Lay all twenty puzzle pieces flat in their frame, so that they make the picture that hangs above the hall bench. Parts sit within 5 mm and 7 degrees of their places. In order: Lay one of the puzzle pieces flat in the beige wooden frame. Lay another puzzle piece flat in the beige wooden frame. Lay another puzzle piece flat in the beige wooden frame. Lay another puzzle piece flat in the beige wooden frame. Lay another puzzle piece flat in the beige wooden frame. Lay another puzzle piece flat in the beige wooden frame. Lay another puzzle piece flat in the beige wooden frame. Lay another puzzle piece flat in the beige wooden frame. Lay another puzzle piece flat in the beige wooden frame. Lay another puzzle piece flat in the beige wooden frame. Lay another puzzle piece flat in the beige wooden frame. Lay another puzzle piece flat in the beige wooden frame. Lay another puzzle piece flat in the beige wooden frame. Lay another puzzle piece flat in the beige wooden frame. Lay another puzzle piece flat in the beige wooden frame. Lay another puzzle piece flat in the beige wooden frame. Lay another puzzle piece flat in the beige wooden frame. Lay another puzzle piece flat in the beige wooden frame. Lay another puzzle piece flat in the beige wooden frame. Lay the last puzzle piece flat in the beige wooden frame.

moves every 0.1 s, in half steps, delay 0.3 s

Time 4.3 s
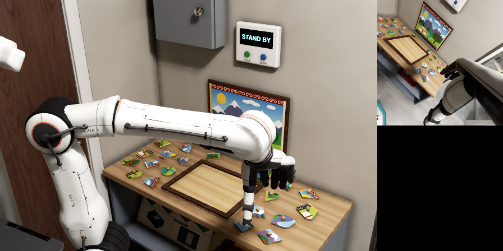C527 R538666472500600499547501588136t521485675i530648677m506649678r482650673l460647646e423597447

hold
Ri499500500m500498500
Ri497500500m500473498r500485502l500497502
Ri494500500m501437479r501441491l502469509
Ri493500499m502422446r502416458l509424494
Rm503444439r503428424l511413455
Rm502476456r501467433l506445432
Rm501495483r501494464l502484451
Rm500498491l501501481
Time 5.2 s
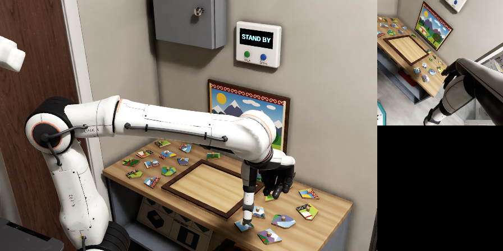C527 R538666472500600499547501588100t521484675i523644678m507567629r484563631l468571639e423597447

Ri499501500m500500493r501500498l501501494
R500502509t500506501i499496500l501501495
R497504521503502499500t500511501i500490500l500501496
R498506545506504501500t500513501i500488500r500500499
R498510572509506500500t500513500i500489500
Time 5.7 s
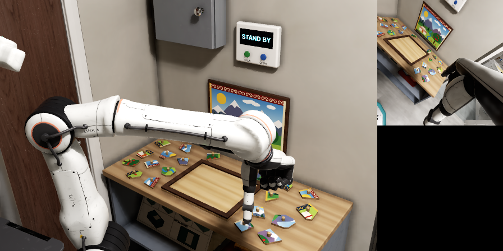C527 R538666472500600499547501588095t521486676i521642678m509562606r486557595l470555586e423597447

R498516590509506500500t500513500i500488500
R495520598510506499500t500513500i500488500
R496518601513508498500t500513500i500489500
R495516598514508499500t500512500i500488500
R497516599514506499500t500511500i500488500
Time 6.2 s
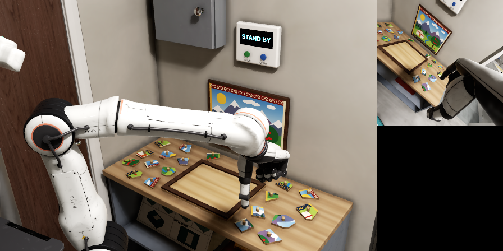C527 R538670493499600505551496586064t522507676i521622678m509562605r486557594l469556585e423597444

R498516598514506499500t500510500i500488500
R500516598515508497500t500510500i500488500
R500518598515508497500t500509500i500488500
R499518600514506499500t500510500i500487500
R496514601514506499500t500510500i500488500
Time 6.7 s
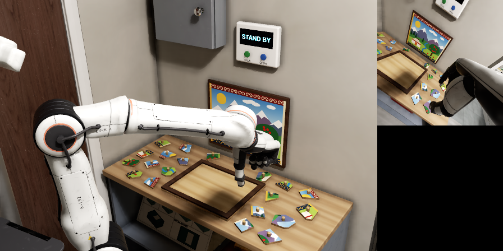C527 R537675520499599515557488581038t522524677i522604678m509562605r486557594l469556585e428596443

R494510600515506497500t500510500i500494500
R494510597517506498500t500510500i500496500
R495506582514506499500t500501500i500495499
R497502558512506500500t500508498i501488497m500500497r500501497l501500497
R498502533t500503500i499500500m500500501r500501500l501500500
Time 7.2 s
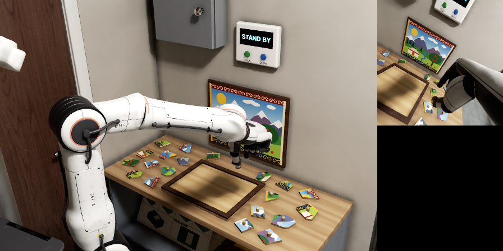C527 R537679548500596526561479576016t522539677i522590679m509562605r486557594l469556585e438596447

R499510513t500506499i500497499m500500499r500500499l501500499
R501510503t501511497i501492497m500500497r500500497l500501497
Rt500499500i500502500m500500501r500500501l500500501
Rt499497502i499507502m500500502
Rl500500502
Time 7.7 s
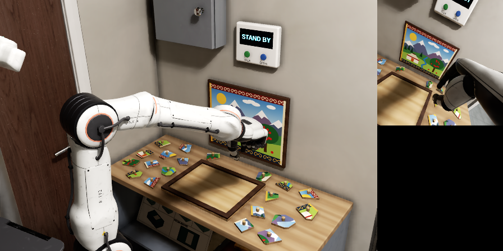C527 R536681557500595531563476574003t522547675i523582676m509562604r486557592l470556583e441596449

hold
hold
Rl501499500
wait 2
B502500500
B511498500
R500498500 B525494500
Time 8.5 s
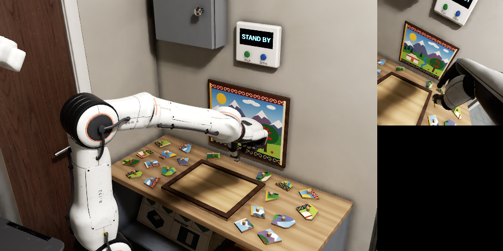C527 R537681557500595531563476574010t521544677i522588678m509562606r486557594l470555584e441596449

Rt500501499 B537492500
B540492500
B533493500
B517496500
hold
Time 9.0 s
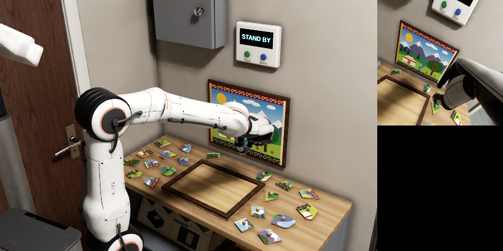C527 R546681568501595531563476574009t521545677i522588678m509562606r486557594l470555584e450596460

hold
hold
hold
hold
hold
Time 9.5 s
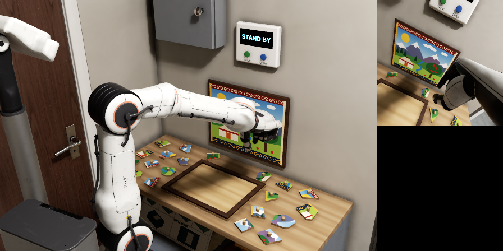C527 R549681571501595531563476574009t521545676i522588678m509562606r486557594l470555584e453596463

hold
R498506499e500506500
R498520499e500522500
R500536500e500536500
R501544498e502542501
R499542497e500542500
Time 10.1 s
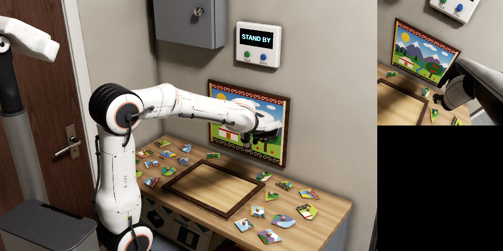C527 R549683571500595531563476574009t521545676i522588678m509562606r486557594l470555584e453598464

R499530497e498538499
R498512499e498520499
hold
hold
hold
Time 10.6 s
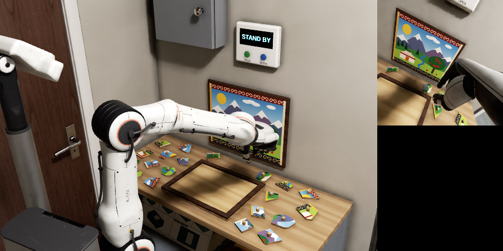C527 R549693571500595531563476574009t521545676i522588678m509562606r486557594l470555584e453608464

hold
R490504506495506497500
R477506512491512495500
R472504517492512493500
R476504514492510493500
R481504514491510495500
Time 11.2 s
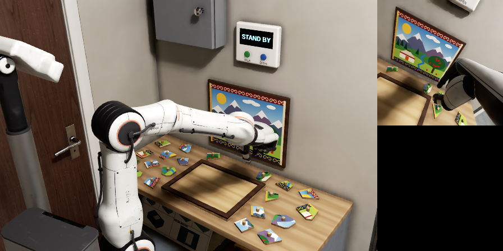C527 R547693572502596529565477572009t521545676i522588678m509562606r486557594l470555584e452607463

R479506513492510498500
R480506512495508497500
R480506512493508496500
R478504515493510496500
R477504517493510496500
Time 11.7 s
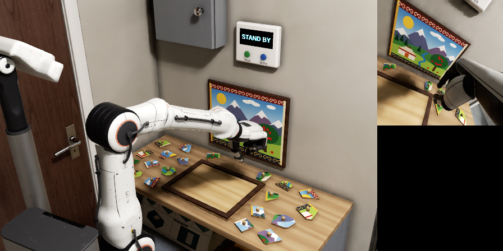C527 R542695575508597522571479568009t521545676i522588678m509562606r486557594l470555584e450607462

R474508518491512495500
R465512526489516496500
R454514534487520495500
R447514537486522497500
R431520549487528499500
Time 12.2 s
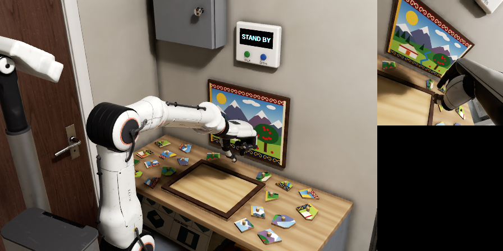C527 R536697579514598514576481562009t521545676i522588678m509562606r486557594l470555584e451607463

R412530563486536501500
R402536569488540505500
R399536565491538509500
R400532563492538509500
R399532565494538510500
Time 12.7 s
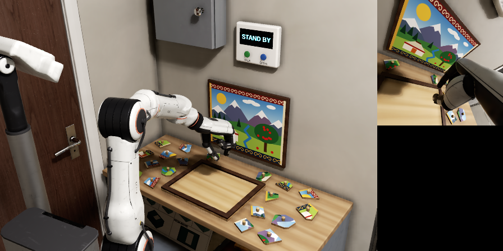C527 R516703593517599497591486539009t521545676i522588678m509562606r486557594l470555584e454611485

R400534563494534510500
R404536561495530509500
R405538559498524508500
R402538557503516506500
R403534555514506503500
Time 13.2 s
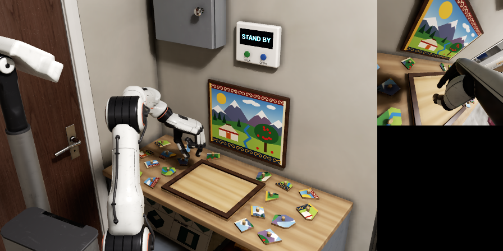C527 R489712610508599488600493506009t521545676i522588678m509562606r486557594l470555584e448625513

R407530551527500501500
R409526543543500501500
R414520539555498501500
R433514526550498501500
R452514517543498501500
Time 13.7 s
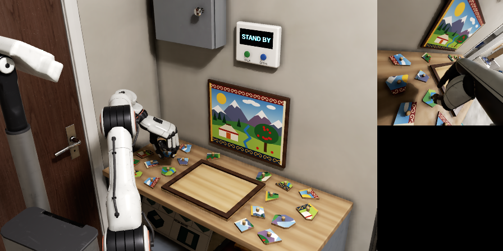C527 R463721626506600501600494494009t521545676i522588678m509562606r486557594l470555584e438633522

R475516509526498503500
R491514500510500503500
R499510497
hold
hold
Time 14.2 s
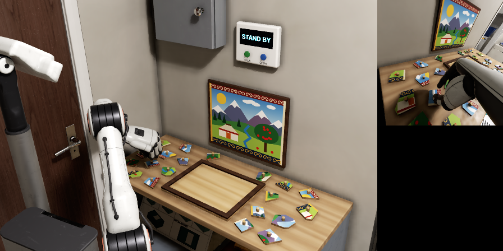C527 R449726634506593536600496493009t521545676i522588678m509562606r486557594l470555584e434629517

hold
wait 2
R502496497
hold
R502498497
hold
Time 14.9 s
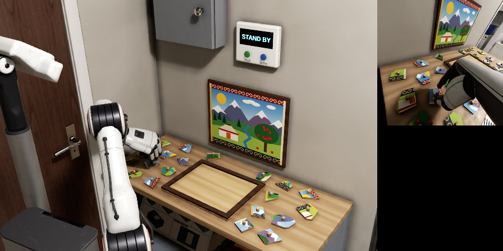C527 R449727634506593536600496493009t521545676i522588678m509562606r486557594l470555584e434629517

hold
R500510496
R500522496t500502500i500497500
R500524496t500504500i500495500
R502518497i500494500
R502510497t500504500i500494500
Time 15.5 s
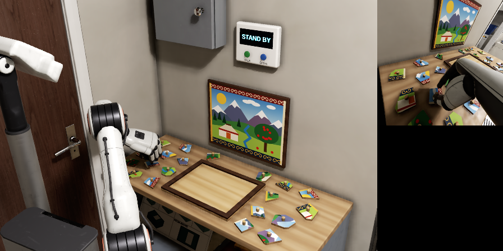C527 R449730633506593536600496493008t521545676i522588678m509562606r486557594l470555584e434630518

R501504498t500503500i501494500
R499502497t500503500i501494500
Rt500504500i500499499
Rt500501500
Rt500502499i501493498m500500499r500500499
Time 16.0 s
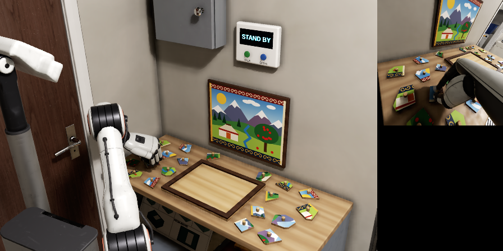C527 R449733633506593536600497493000t522550676i523581679m509562606r486557594l470555584e433631519

Rt500504498i502489497m500499495r500500496l501501497
Rl501501496
R501498498i501491498m500500495r500500496
R499496497t500506499i501492498m500500495r500500496l500500496
R499492497i501493498r500500496
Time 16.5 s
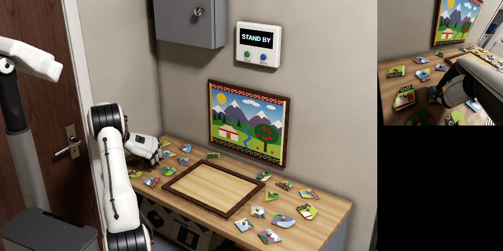C527 R449733633506593536600497493000t522550676i523579678m509561602r486557591l470556582e433631519

R501484498t500505499i501496499m500500496r500501496l500501497
R504472497500498500500t500504499m500501497l500501498
R509462496500494500500t500505499m500501499r499502499
R532456484498480499500
R558456470496464500500m500500501l501500501
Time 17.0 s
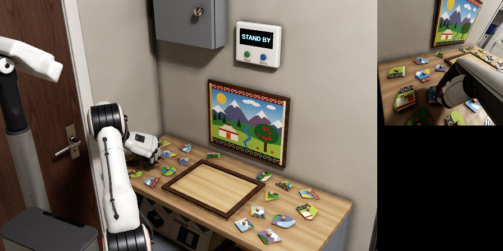C527 R449730633506593536600496494000t522549677i523578679m509562595r486558585l470557577e434630518

R583460457493452501500
R596468451489444499500
R603478447487442495500t500506498
R602484449486444492500i500495498
R587490455488450493500t501507498i501494498m500500499r500500498l500500499
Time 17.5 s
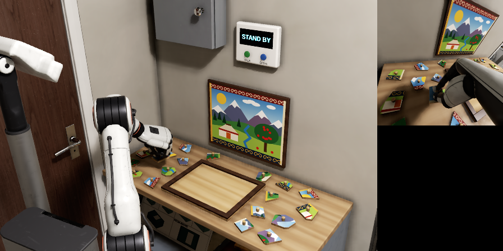C527 R466720626494595530596496529000t522549677i523578679m509562596r486559585l470557577e445616500

R571492464492460493500i501493498m500500498r500501497l500501498
R561494468494466494500m500501497
R551494474496472495500m500501497r500501498l501501498
R543494481499476497500
R538496482498480499500
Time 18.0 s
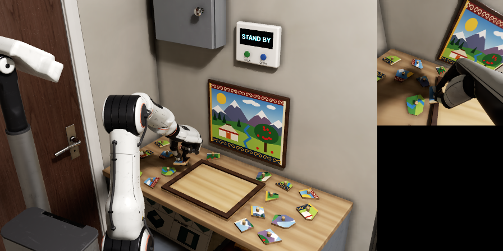C527 R487718615489598516573497568000t522550677i523578679m509563594r486559583l469558576e454611487

R535498483498482499500
R535498483501482498500
R535496483501480498500
R533496482500480500500
R532498484499482502500
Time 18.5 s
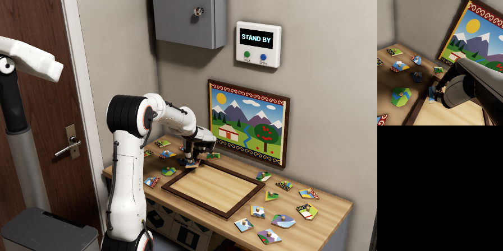C527 R497718611488599513558496581000t522550677i523578679m509564592r486560582l470558575e457611485

R533500482501482503500
R533500482503482502500
R530498483503482502500
R530498483501482503500
R536500481500480504500
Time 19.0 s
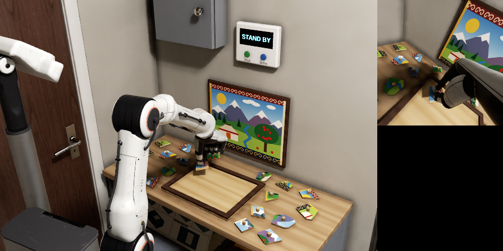C527 R506718607485598511543496590000t522550677i523578679m509564592r486560582l470558574e462611484

R550502475501470507500
R564502472503464511500
R575504469505460512500
R581508465501456514500
R588510462498452515500
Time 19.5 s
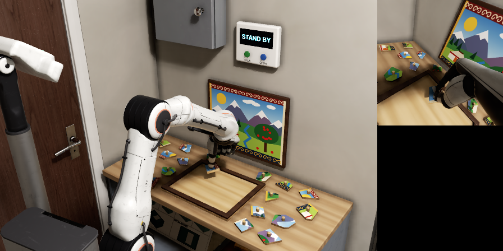C527 R518718602478597508519497598000t522550677i523578679m509564592r486560582l470558574e471615488

R583510462498452515500
R576510462498454512500
R568512465497458510500
R555522471496464507500
R541530480495472504500
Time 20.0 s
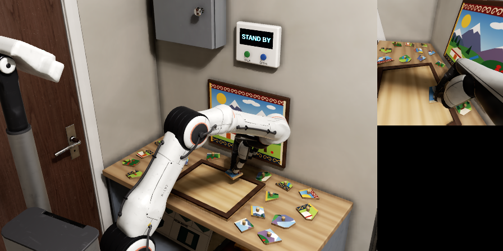C527 R539720592467594496476495597000t522550677i523578679m509564592r486560582l470558574e497632499

R520528488496484503500
R504520493497494501500
R497510496
R497502498t501505499i500496499
Rm500499502r500500501l500499501
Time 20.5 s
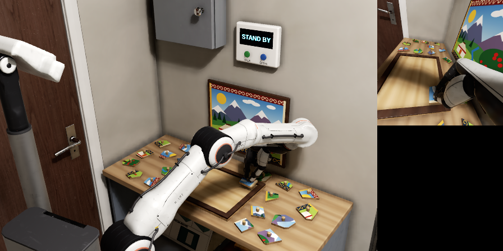C527 R548726587465593488456495590000t522550677i523578679m509564592r486560582l470558574e509648505

Rm500499503r500499502l500499502
Rm500499503r500499503l501499503
Rm500500502
R497498501
hold
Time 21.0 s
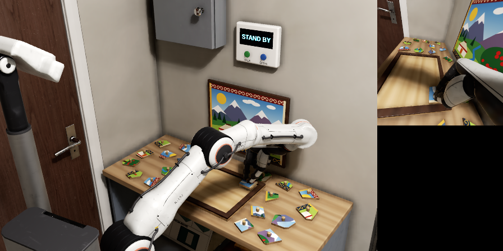C527 R548727587465593487456496590000t522550677i523579679m509562595r486559584l469557576e509648505

hold
hold
R499500497503504502500
R501502498506506501500
R501504498504504500500
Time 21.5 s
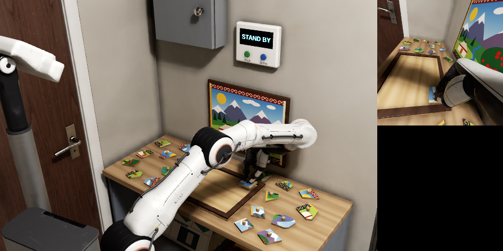C527 R547727588465593487456496590000t522550677i523579679m509563596r486559585l470557577e509648505

R498506499
R501508498
R504506497
R505504498
R505502498
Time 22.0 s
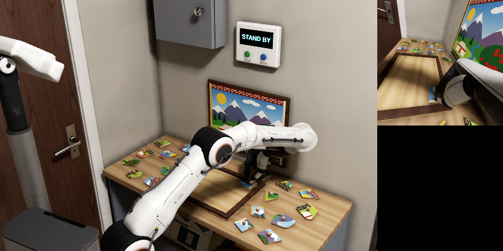C527 R548729588464593491459493591000t522550677i523579679m509563596r486559585l470557577e509647504

R503502499
Rt500503499i500497499m500500501
Rt500501500i500499500m500500501
Rt500499500i500501500m500500499
Rt500498500i500501500m500500499
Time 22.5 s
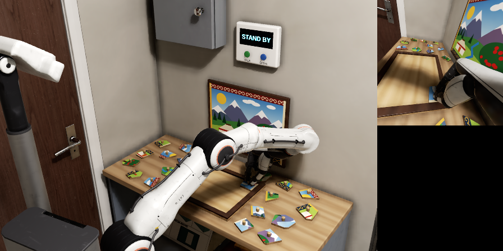C527 R549730588464593491459493591000t522550677i523579679m509563596r486559585l470557577e510649505

Rt500498500i500502500
Rt500497500i500502500
R498496499t500494500i499507499m500500502r500500501l500500501
R498488499t500494500i499510499m500499505r500500503l500498503
R501478498500502500500t500497500i499507499m500498506l500499505
R510468494500514500500t500501500m500498505r500500503l501499505
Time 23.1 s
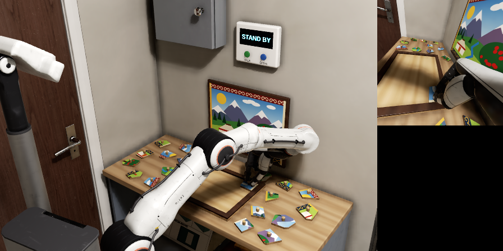C527 R549730588464593491459493591005t522546677i523582679m509563596r486559586l470557578e510649505

R523462488501530498500m500500503r500500503l501500503
R539468480502548497500m500501503r500500503l500500502
R552478476500564496500r500500503
R558486475498570495500i500499500r500499502l500500501
R559486476499572493500r500499502
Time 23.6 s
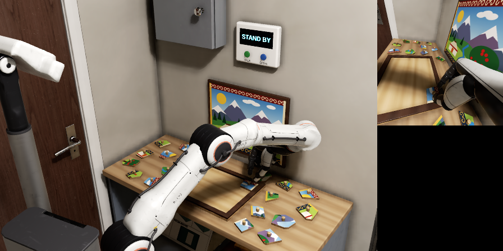C527 R555722586464593499479493598010t522544677i522589678m509561603r486559591l470556583e506640498

R558488475498572492500
R556490474498572492500r500499501
R556494474496570491500m499500501
R553500475493568492500
R546500480494560494500
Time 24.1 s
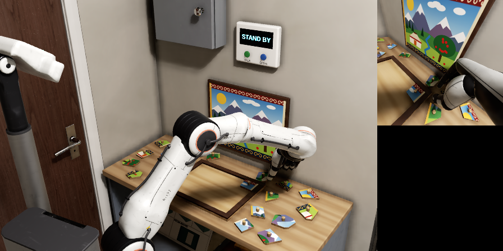C527 R570720581471594517538495592009t522545677i522589678m509562605r486558593l469556584e498627489

R536500486495548493500
R530500487495542493500
R526500490494538494500
R525500491496532495500
R523502492495528497500
